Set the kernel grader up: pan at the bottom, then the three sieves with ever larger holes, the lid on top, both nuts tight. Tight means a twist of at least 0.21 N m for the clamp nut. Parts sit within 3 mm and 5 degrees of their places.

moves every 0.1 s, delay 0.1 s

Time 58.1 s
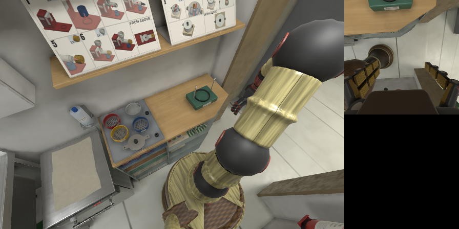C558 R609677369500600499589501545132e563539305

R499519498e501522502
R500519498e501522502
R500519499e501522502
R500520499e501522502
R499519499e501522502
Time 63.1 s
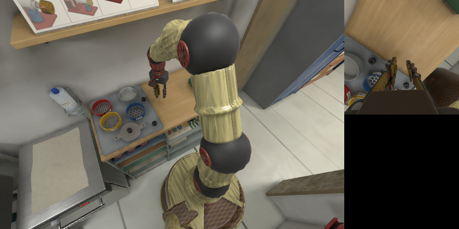C558 R479666390501600500590499457030e516539310

R445497509500515501500
R446499508500513501500
R447500508501511501500
R448502508501508502500
R452504507500506502500
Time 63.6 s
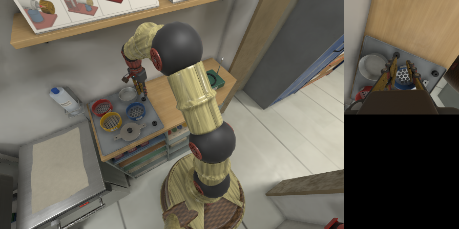C558 R450667395501600500579499438030e501547318

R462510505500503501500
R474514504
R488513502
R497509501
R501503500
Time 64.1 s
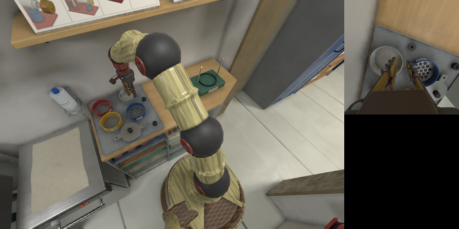C558 R438673397501600500577499436030e494553323

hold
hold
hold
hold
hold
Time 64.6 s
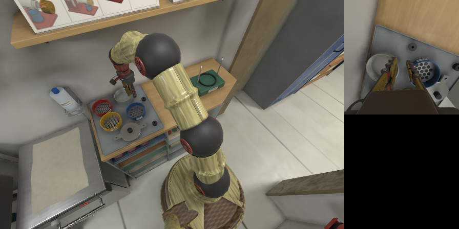C558 R438674397500600500577500436030e494553323

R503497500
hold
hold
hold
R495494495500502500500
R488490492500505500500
